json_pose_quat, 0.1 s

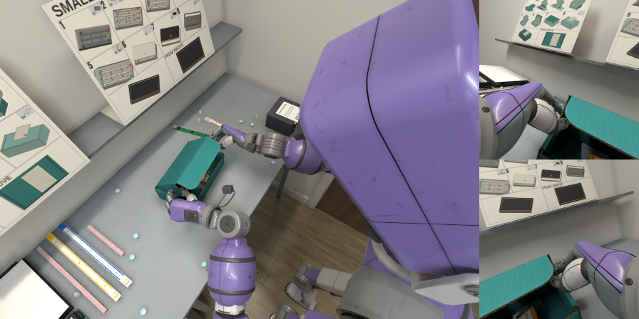R 584 -167 945, 58 58 -57, 79 -56 24, 3, tips 23 42 124, 20 66 129, 4 56 126, -12 49 121. L 559 30 945, 72 -40 -57, -62 -75 -24, 7, tips 24 -39 124, 22 -66 128, 4 -55 127, -12 -51 121. Base. Camera 228 208 1620, 30 -47 -83, -84 -54 0
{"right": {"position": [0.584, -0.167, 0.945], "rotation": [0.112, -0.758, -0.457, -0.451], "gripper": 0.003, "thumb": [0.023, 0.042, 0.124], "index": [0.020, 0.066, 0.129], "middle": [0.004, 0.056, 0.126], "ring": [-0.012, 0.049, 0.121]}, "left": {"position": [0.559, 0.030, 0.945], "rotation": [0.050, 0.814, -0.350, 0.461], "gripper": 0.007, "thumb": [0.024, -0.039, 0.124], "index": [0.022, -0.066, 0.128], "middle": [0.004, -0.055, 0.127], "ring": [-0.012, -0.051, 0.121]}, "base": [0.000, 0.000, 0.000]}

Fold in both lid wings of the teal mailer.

{"right": {"position": [0.585, -0.164, 0.942], "rotation": [0.121, -0.757, -0.462, -0.446], "gripper": 0.000, "thumb": [0.020, 0.049, 0.121], "index": [0.021, 0.052, 0.125], "middle": [0.004, 0.054, 0.125]}, "left": {"position": [0.559, 0.028, 0.941], "rotation": [0.059, 0.811, -0.360, 0.457], "gripper": 0.000, "thumb": [0.015, -0.049, 0.121], "index": [0.021, -0.051, 0.124], "middle": [0.004, -0.050, 0.125], "ring": [-0.012, -0.052, 0.121]}}
